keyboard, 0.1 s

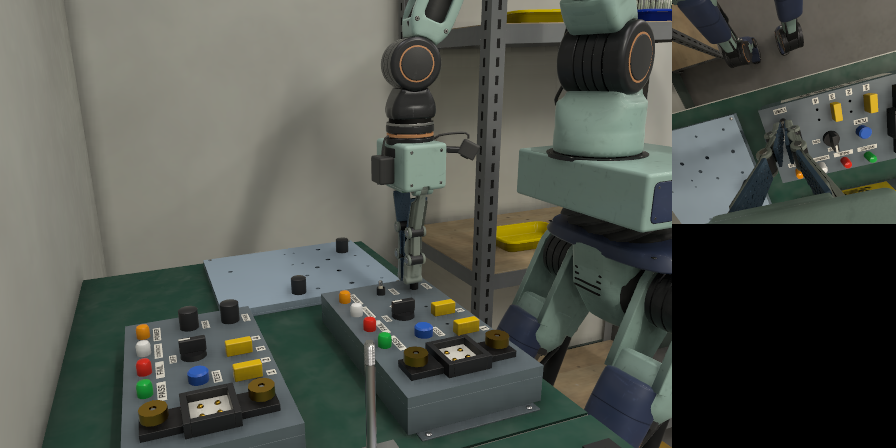R 96 285 749, 0 100 0, 33 0 -94, 5. Base. Camera 348, -1 28 96, 100 3 0

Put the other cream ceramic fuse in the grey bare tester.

> f1 x5
